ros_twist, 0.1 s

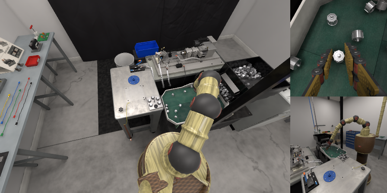R 541 -634 -22, 16 -56 -81, -96 -27 0, 26. Base. Camera 44 161 1039, 50 -17 -85, -32 -95 0

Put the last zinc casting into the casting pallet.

twist: {linear: {x: -0.006, y: 0.015, z: 0.006}, angular: {x: 0.00, y: 0.00, z: 0.00}}
gripper: {position: 0.000}
cmd_vel: {linear: {x: 0.000, y: 0.000}, angular: {z: 0.00}}
